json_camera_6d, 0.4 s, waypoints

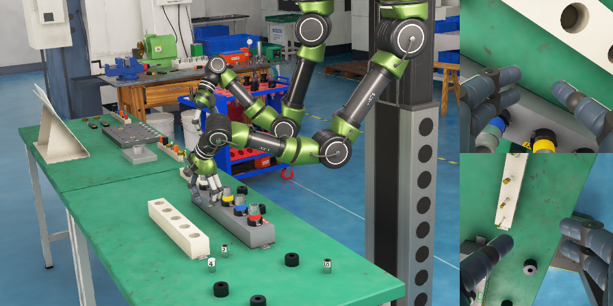R -86 -87 2278, 6 95 29, 67 -26 69, 42, tips 0 -30 145, 12 29 147, -12 29 147. L -72 142 1811, 8 96 29, -79 -12 60, 28, tips 0 23 145, 12 -22 146, -12 -22 146. Base. Camera 781, -6 -95 -29
{"right": {"position": [-0.086, -0.087, 2.278], "rotation": [-0.738, -0.153, 0.658, 0.672, -0.256, 0.695], "gripper": 0.042, "thumb": [0.000, -0.030, 0.145], "index": [0.012, 0.029, 0.147], "middle": [-0.012, 0.029, 0.147]}, "left": {"position": [-0.072, 0.142, 1.811], "rotation": [-0.607, 0.272, -0.747, -0.791, -0.117, 0.600], "gripper": 0.028, "thumb": [0.000, 0.023, 0.145], "index": [0.012, -0.022, 0.146], "middle": [-0.012, -0.022, 0.146]}, "base": [0.000, 0.000, 0.000]}

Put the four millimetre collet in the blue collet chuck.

{"right": {"position": [-0.086, -0.087, 2.278], "rotation": [-0.738, -0.153, 0.658, 0.672, -0.256, 0.695], "gripper": 0.043, "thumb": [0.000, -0.030, 0.145], "index": [0.012, 0.030, 0.147], "middle": [-0.012, 0.029, 0.147]}, "left": {"position": [-0.058, 0.219, 1.645], "rotation": [-0.307, 0.293, -0.905, -0.949, -0.029, 0.313], "gripper": 0.027, "thumb": [0.000, 0.023, 0.145], "index": [0.012, -0.021, 0.146], "middle": [-0.012, -0.021, 0.146]}, "base": [0.000, 0.000, 0.000]}
